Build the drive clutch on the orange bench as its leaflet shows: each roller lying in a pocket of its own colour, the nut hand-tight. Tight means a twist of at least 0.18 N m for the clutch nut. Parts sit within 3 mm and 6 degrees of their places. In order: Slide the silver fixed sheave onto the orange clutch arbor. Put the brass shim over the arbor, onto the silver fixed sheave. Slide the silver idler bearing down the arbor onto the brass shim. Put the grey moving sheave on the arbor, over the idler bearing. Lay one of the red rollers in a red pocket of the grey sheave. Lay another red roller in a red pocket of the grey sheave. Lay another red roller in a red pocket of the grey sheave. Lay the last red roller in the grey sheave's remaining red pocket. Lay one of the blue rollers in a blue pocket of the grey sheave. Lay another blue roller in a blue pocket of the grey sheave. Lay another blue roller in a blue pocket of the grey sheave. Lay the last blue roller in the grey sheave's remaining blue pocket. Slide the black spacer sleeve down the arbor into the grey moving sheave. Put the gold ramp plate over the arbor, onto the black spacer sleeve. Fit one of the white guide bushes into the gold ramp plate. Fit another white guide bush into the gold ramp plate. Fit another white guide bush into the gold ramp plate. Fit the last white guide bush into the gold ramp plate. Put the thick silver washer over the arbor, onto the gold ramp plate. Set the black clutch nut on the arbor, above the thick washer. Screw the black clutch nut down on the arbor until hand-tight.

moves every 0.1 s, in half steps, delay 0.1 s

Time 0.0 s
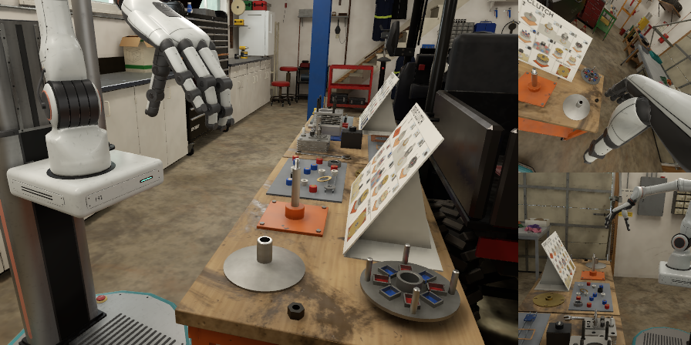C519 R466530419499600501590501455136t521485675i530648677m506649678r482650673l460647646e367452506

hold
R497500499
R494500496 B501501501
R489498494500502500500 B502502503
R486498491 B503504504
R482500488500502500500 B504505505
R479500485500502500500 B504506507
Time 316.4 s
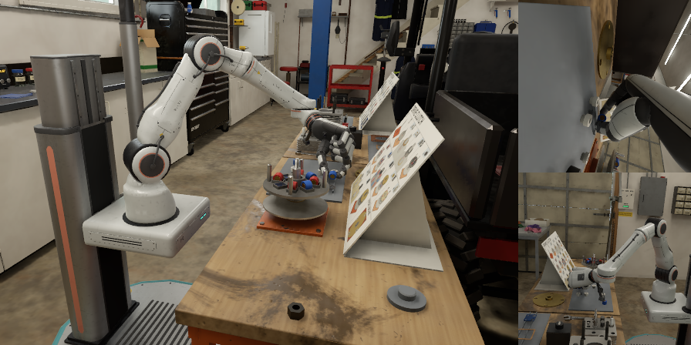C519 R555597533479555419597503478007t522546677i523584678m509564589r486561579l469560572e456510542

R499506498
R497506499
R497506499
R497504499
R499496498
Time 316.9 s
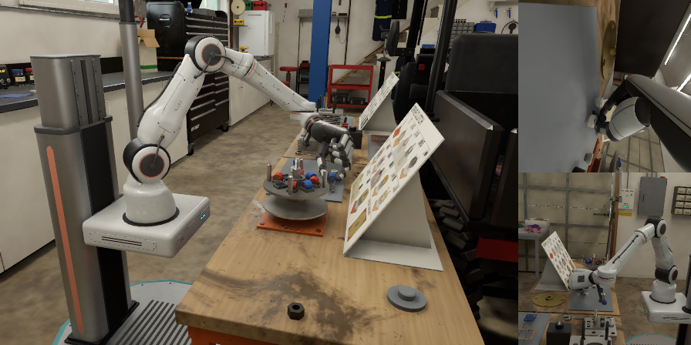C519 R554599533479555419597503477007t522546677i522584678m509564589r486561579l469560572e457510543

hold
hold
hold
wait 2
Rt501510497i501491497
Rt500503499i500498499
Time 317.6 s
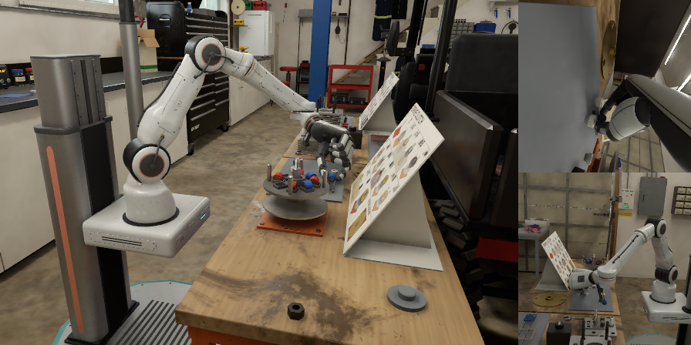C519 R554599533479555419597503477007t522546677i522584678m509564589r486561579l469560572e456510542

Rt500499500i500501500
Rt500499500i500501500
Rt500498500i500502500
Rt500498500i500502500
Rt500496500i499506500m500500503r500499502l500499502
Rt500497500i499504500m500498507r500499505l501498505
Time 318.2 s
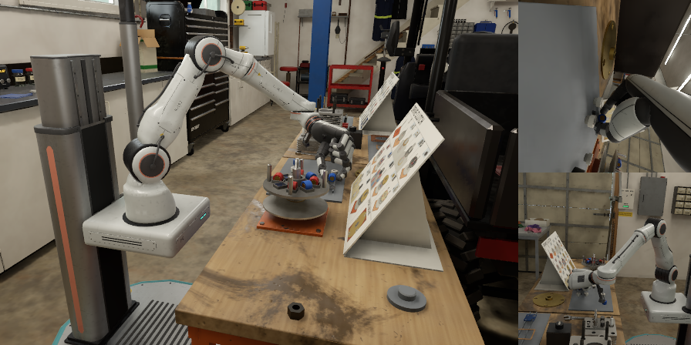C519 R554599533479555419597503478012t522543677i522587678m509564589r486561579l469560572e456510542

Rt500499500m500496508r500498505l501496506
Rt500501500m499500507r500498509l501498507
R497494499m499501506r500499506
R497482499t500501500m499501506r500500505l500500504
R497468499503498501500m500500503r500500503
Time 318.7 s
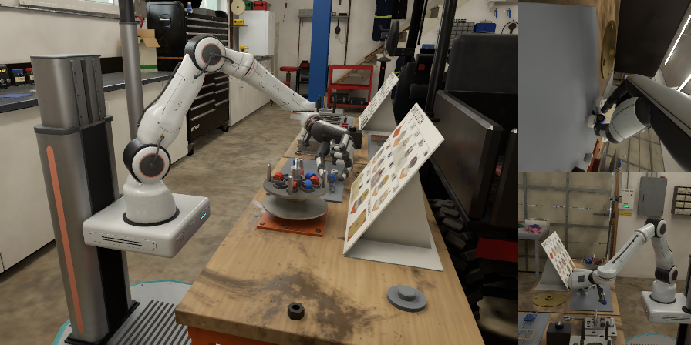C519 R554599533479555419597503478015t521541677i522592679m509562599r486558589l469556580e456510542

R497466499506492504500m500500503r500500503l500500503
R497470497511484506500m500500503l501500502
R493480494515478509500r500499502
R491488495518474511500m500500502
R492492497520472510500
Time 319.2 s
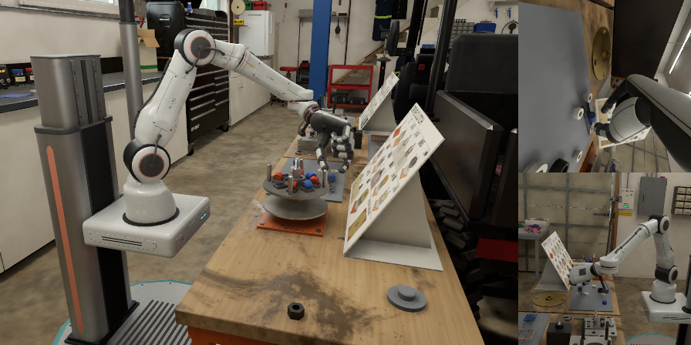C519 R554592532484558420599508486014t522541677i522592679m509562604r486558593l470556584e449505537

R493492494521472508500
R493492494521472508500
R493492494520474510500
R493492494520474510500
R495492494522474510500
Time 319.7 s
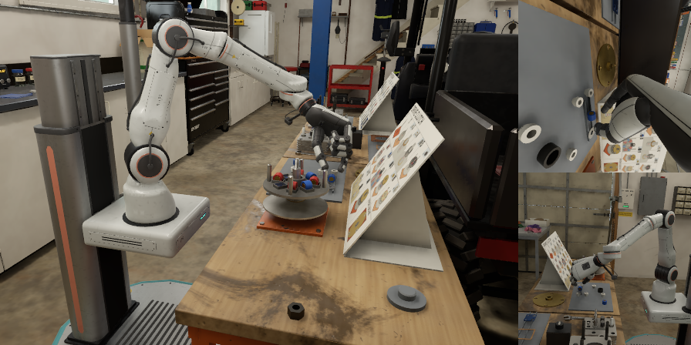C519 R553591532498571430597519517014t522541677i522592679m509562605r486557594l470556584e436499527

R495492494522474510500
R495492494520472510500
R494492492520472510500
R496494491520474510500
R497496493520474510500
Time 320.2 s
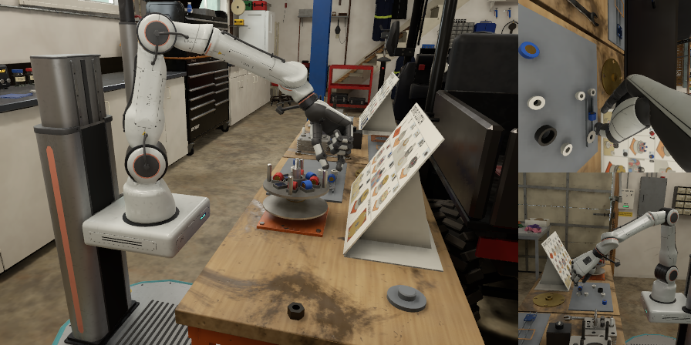C519 R552589531507583444586523545014t522541677i522592679m509562605r486557594l470556584e427497521

R499496494522474510500
R498498492520474510500
R498502492520474510500
R499502494520474510500
R499502494520474510500
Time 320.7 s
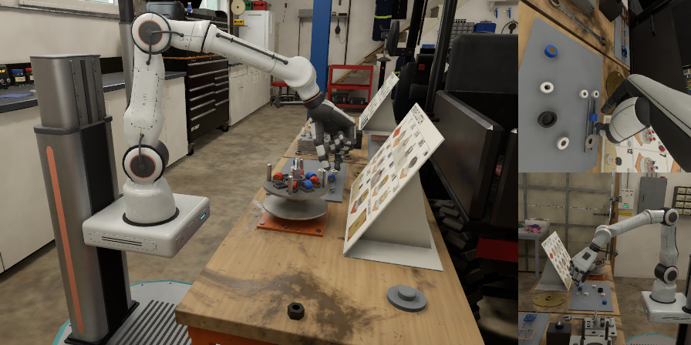C519 R552589530511591460571521567014t522541677i522592679m509562605r486557594l470556584e427497519

R500502496521474512500
R500502496521474512500
R499502494521472512500
R499504494521472512500
R500504496519472513500
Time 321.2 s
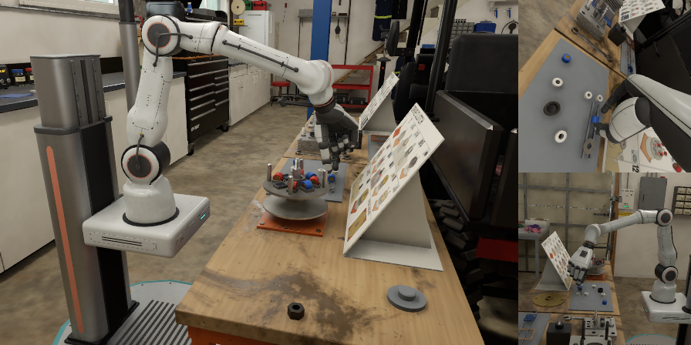C519 R553590530510597479550514585014t522541677i522592679m509562605r486557594l470556584e435498517

R500504496518474511500
R500502496518476511500
R500502496516480510500
R498504496510484508500
R499502498508490507500
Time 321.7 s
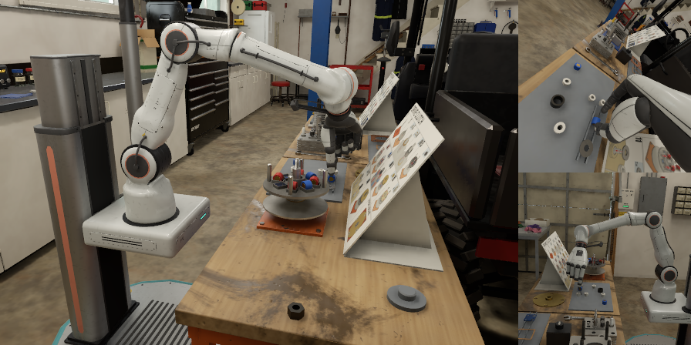C519 R553591529504600497527502596014t522541677i522592679m509562605r486557594l470556584e448503512

R499500498504496505500
hold
hold
hold
R496502500
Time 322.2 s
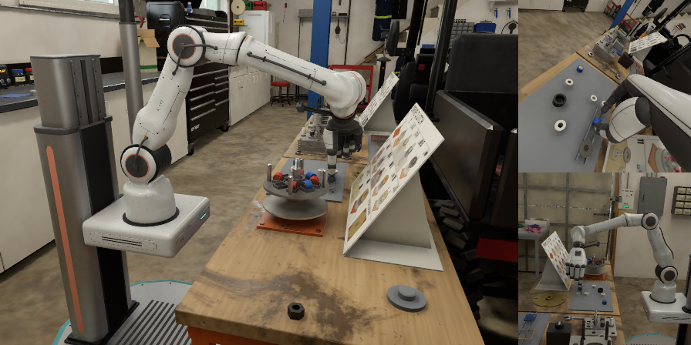C519 R553591529500600502520498598014t522541677i522592679m509562605r486557594l470556584e452504511

R494504496
R491508495502500499500
R491510495
R495512498
R497514499
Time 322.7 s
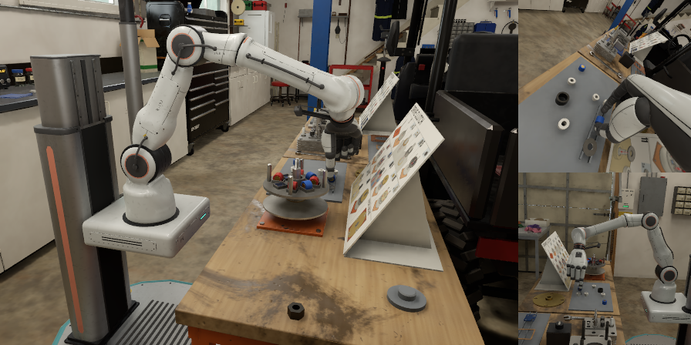C519 R552594528500600503521497598014t522541677i522592679m509562605r486557594l470556584e452504511

R497512499
R497506499
hold
hold
Rt500503500i500495500
Rt500506500i501493500
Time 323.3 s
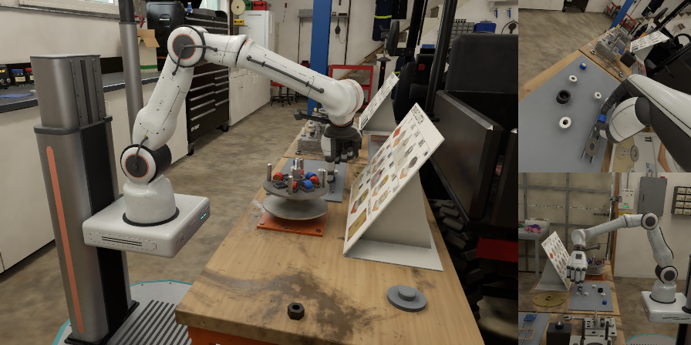C519 R552596528500600503520497598014t521541677i522591679m509562605r486557594l470556584e452504511

Ri501493500
Rt500505500i501493500
Rt500505500i501493500
Rt500501499i500497499
Rt500506498i500494497m500500499r500500499
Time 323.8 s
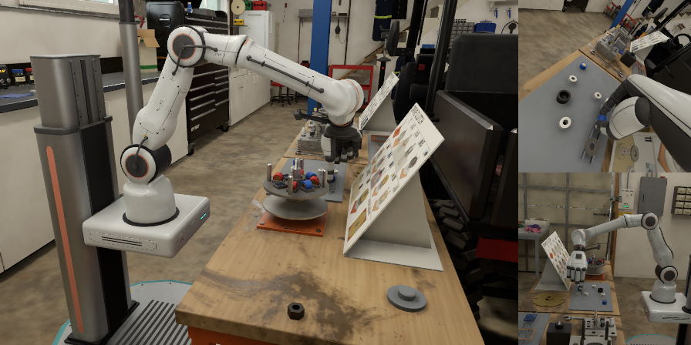C519 R552596528500600503520497598004t522547677i523583679m509562605r486557594l470556584e452504511

Rt500511497i501490496m500500495r500500496l500500496
Rt501514496i502488496l501500496
Rm500500495r500500496l501501496
Ri502487496m500500496r500500496l501501496
Rm500500496r500500496
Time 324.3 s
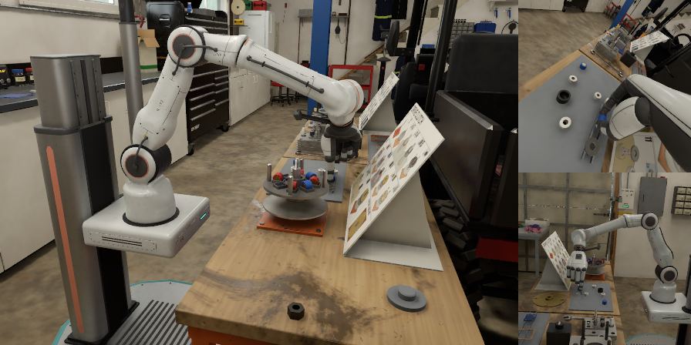C519 R552596528500600503520497598003t521548676i523582678m509562600r486557589l470557580e452504511

Rm500500496r500501496l500501497
Rm500500496r500501496l500501497
Rm500500496r500501496l500501497
R498496501m500500496r500501496l500501497
R497480499m500500496
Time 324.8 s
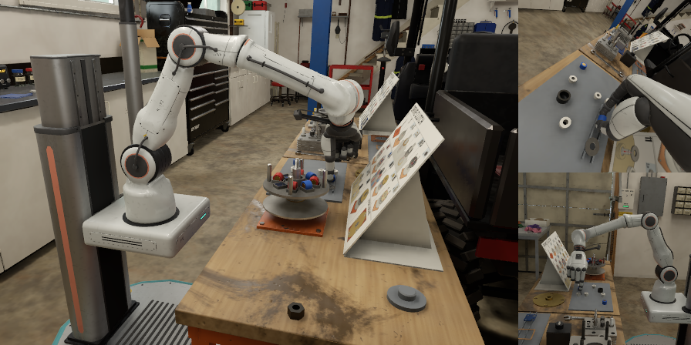C519 R552596528500600503520497598003t521548677i523582678m509563594r486558583l470558574e452504511

R495460498499500498500m500501496r499502498l500501498
R488442492498504496500
R476436487495512494500
R463442477491520491500i502488496r500502499
R453452471490526487500
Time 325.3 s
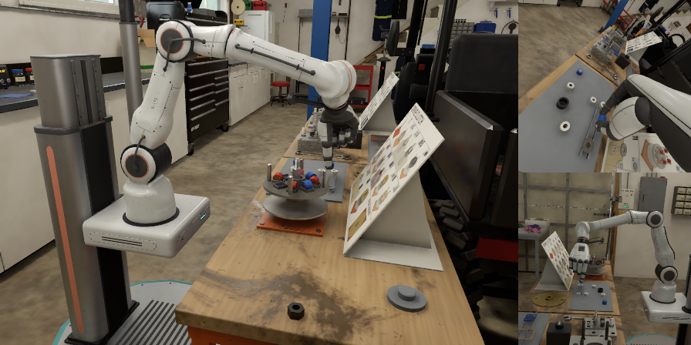C519 R550585527503600501525499597004t521548677i523582678m509564589r486559580l469559572e445501512

R452456467489528485500
R452456467489528485500
R452458467487528486500
R452458467486528484500
R453458469487526486500
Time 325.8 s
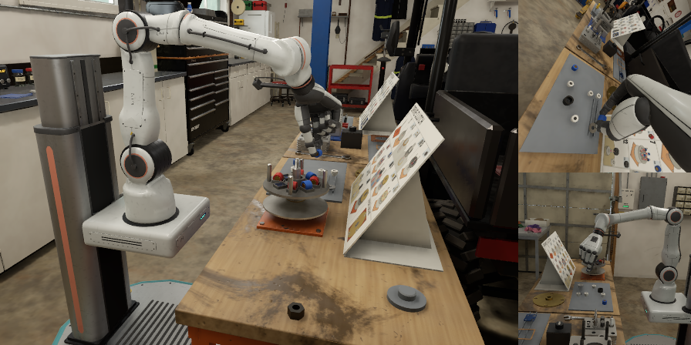C519 R538573518515598488549503587004t521548676i523582678m509564589r486561580l469559572e416496517

R454458466487526486500
R455462464487528486500
R456468457488526488500
R458480442488524488500
R461490430490520489500
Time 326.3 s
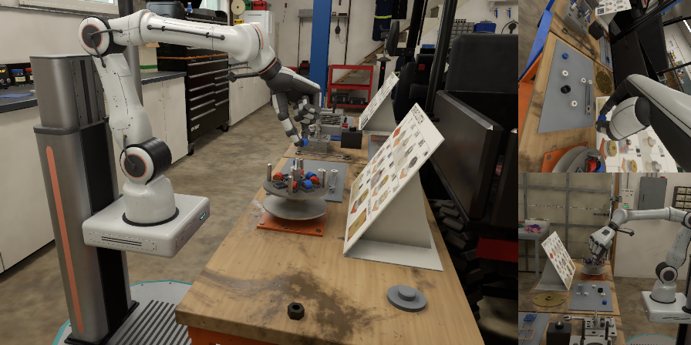C519 R524562506524593471572503569004t521548676i523582678m509564589r486561580l469559572e391499524

R470498445493514494500
R486500474
hold
R502498499498500501500
hold
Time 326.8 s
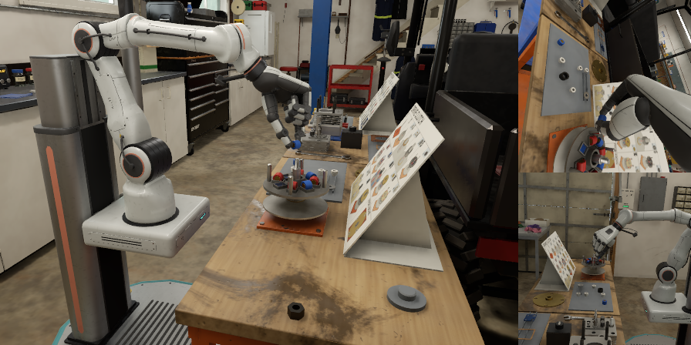C519 R519562497525591466578502563004t521548676i523582678m509564589r486561580l469559572e383502529

R500500500
hold
R504500498 B499500500
R508498498 B496500500
R512498497 B493500500
R515500495 B491500500
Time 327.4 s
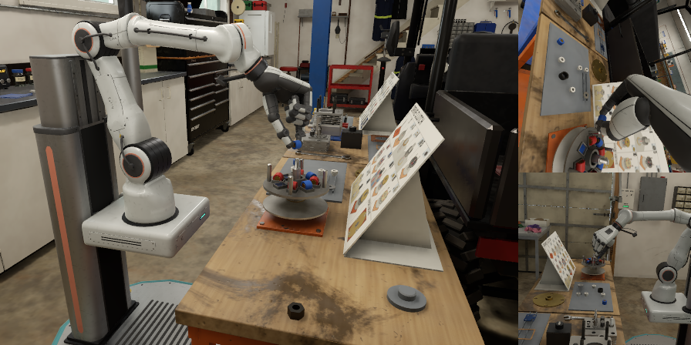C519 R520562497525590465578502563004t521548676i523582678m509564589r486561580l469559572e384502529

R522500494 B489500500
R525500493 B487500500
R525498493 B486500500
R525498493 B486500500
R528498494 B485500500
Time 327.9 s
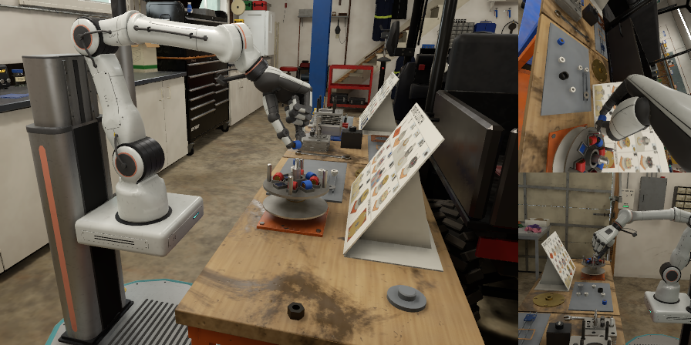C519 R520562497525591466578503563004t521548676i523582678m509564589r486561580l469559572e384499528

R528500494 B485500500
R525498493 B486500500
R523500492 B487500500
R519500493 B489500500
R515498495 B491500500
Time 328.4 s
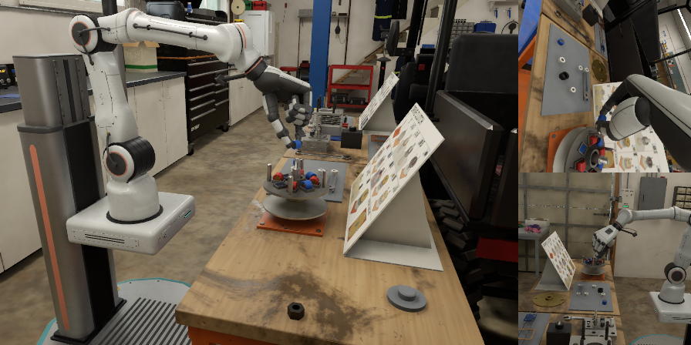C519 R520562497525591465578503563004t521548676i523582678m509564589r486561580l469559572e383498527

R512498497 B493500500
R508500498 B496500500
hold
hold
hold
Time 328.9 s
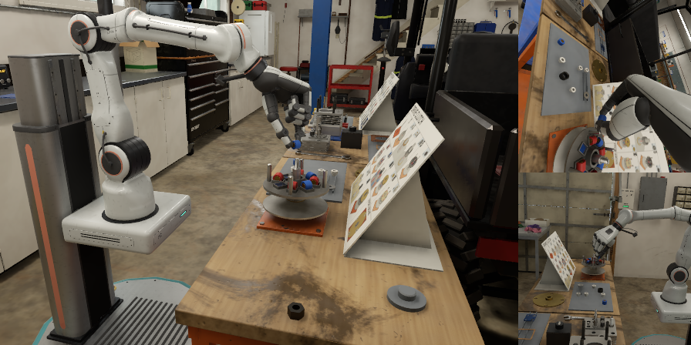C519 R520562497525590465578502563003t521548676i523582678m509564589r486561580l469559572e383497527

R498498496
R490500483498504496500
R482502466497510495500
R471504447495516494500
R466510436492518493500
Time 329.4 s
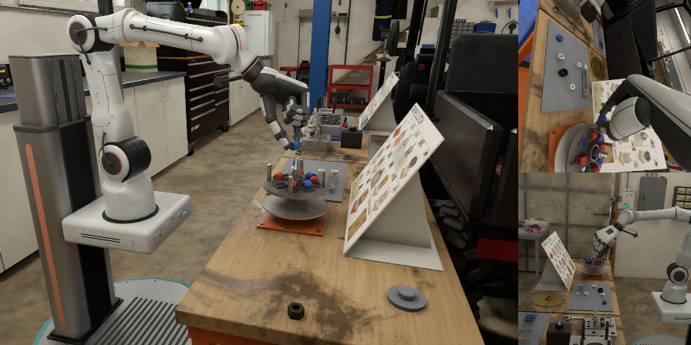C519 R518562494526590464579502561003t521548676i523582678m509564589r486561580l469559572e381497528

R476532447494514492500
R488554464496508495500
R498552481
R500536491498502501500
R499516498
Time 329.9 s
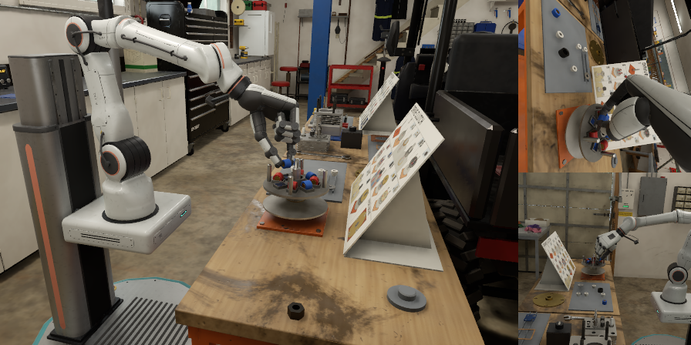C519 R513570481526587458586499552003t521548676i523582678m509564589r486561580l469559572e378498531

Rt502513496
hold
hold
R500500500
R499502498
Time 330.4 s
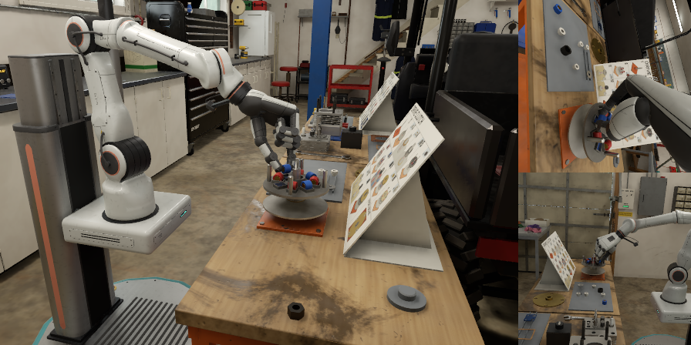C519 R513574481526587457586499551003t522548676i523582678m509564589r486561580l469559572e378498531

R497504499
R497504499
R497504499
R497504499
R500504500
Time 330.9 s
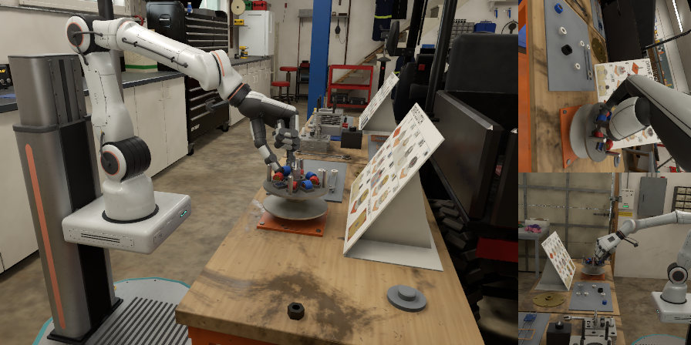C519 R513575481526587457586499551003t522548676i523582678m509564589r486561580l469559572e379498531

R500504500
R499506498
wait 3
Rt501506498i501494498
Rt500501500i500499500
Rt500499500i500501500
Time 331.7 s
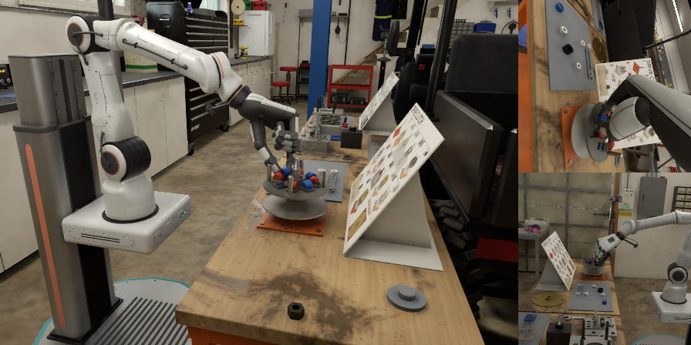C519 R513576481526587457586499551004t521548676i523582678m509564589r486561580l469559572e379498531

Rt500499500i500502500
Rt500498500i500502500
Rt500498500i499503500
Rt500497500i499503500
Rt500499500i499504500m500500503r500498503l500499502
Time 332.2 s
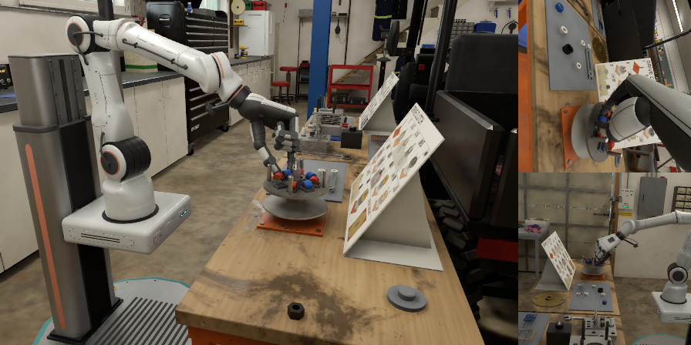C519 R513576481526587457586499551009t521545677i522586679m509564589r486561580l469559572e379498531

Rm500498510r500499505l501497508
Rm500500508r500496507l500499506
Rm500500504r500498508l500499503
Rm500498505r500499507l501498504
Rm499498506l501498505
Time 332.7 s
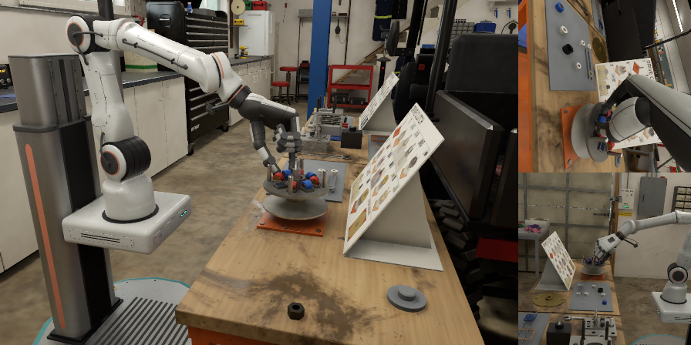C519 R513576481526587457586499551011t521544677i522589679m509563597r486557589l469557578e379498531

Rm499500507r500500503l501499505
Rm499501503r500500502
R497494503m500501502
R494484507r500500501l500500501
R492468510
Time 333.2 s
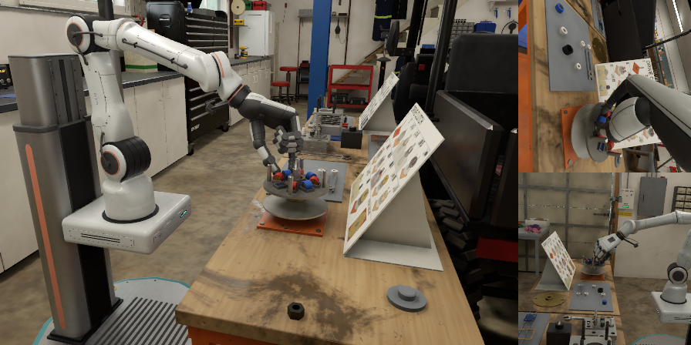C519 R512575481526587457586499551010t521544677i522589679m509561605r486557593l470555584e378498531

R492454510
R493448510
R496444506
R497452503
R497466503
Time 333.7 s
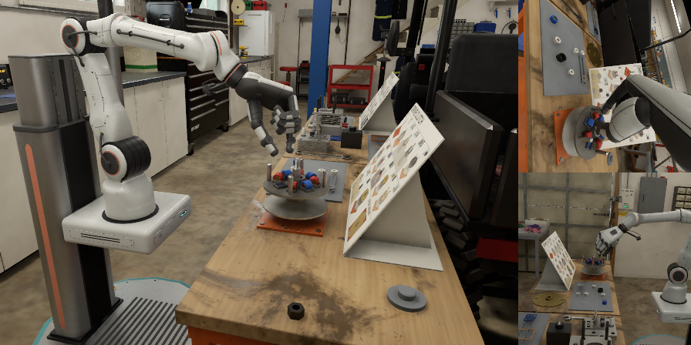C519 R511562484526586457586499551010t521544677i522589679m509562605r486557594l470555585e374499532

R498482501
R500492500
hold
hold
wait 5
R505500515506500504500t500497500i499502499
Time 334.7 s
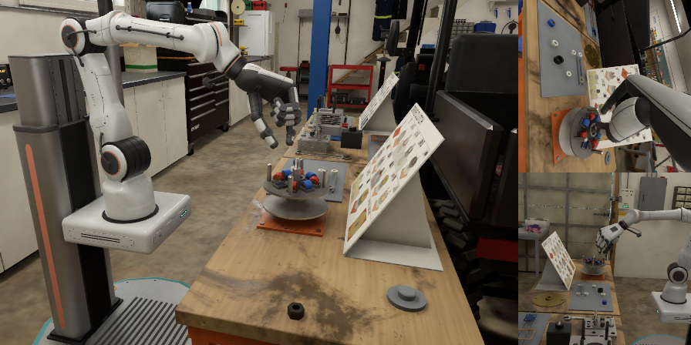C519 R511559484526587457586499551010t521544677i522589679m509562605r486557594l470555585e374500532

R509500533515500509500
R513500551523502511500t500498500i500502500
R517500565529502515500
R519500570530502517500
R520500572532502516500
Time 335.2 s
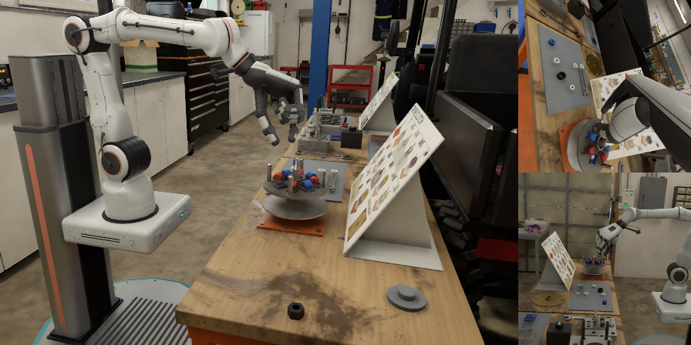C519 R513559496518594471587499550014t521541677i522591678m509562605r486557594l470555585e379498529

R519504575532502516500
R521510574531500514500
R522518576530500513500
R521526578528502513500
R518532577526502512500
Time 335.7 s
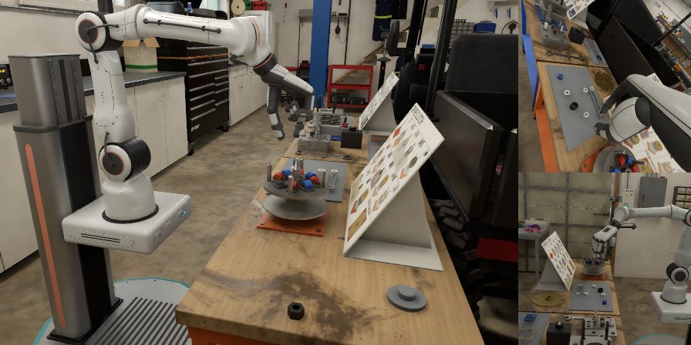C519 R518561518503600498587499549014t521541677i522591678m509562605r486557594l470555585e390496524

R519534579527502512500
R519532579527502510500
R518534578525502511500
R517534576526502512500
R518536578527502512500
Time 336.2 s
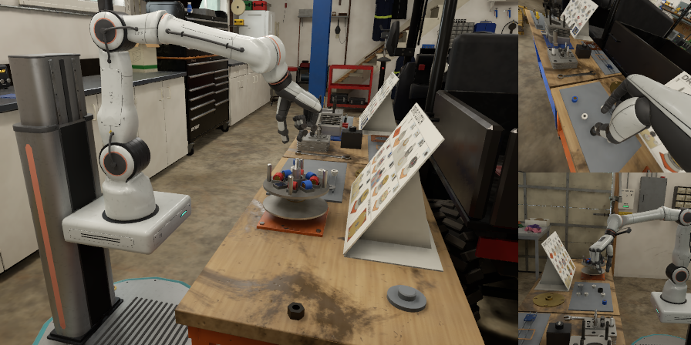C519 R523570541490597521588499547014t521541677i522591678m509562605r486557594l470555585e401496521

R518536578527502510500
R518534577527502510500
R518534578527504510500
R518538573525504511500
R510546550517502508500
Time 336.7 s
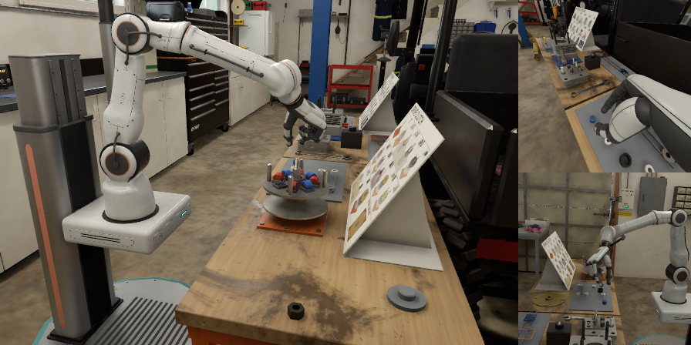C519 R528579564479588543589499546014t521541677i522591678m509562605r486557594l470555585e415497521

R505554526510502502500
R502548510506502499500
R500534500
R498518496
hold
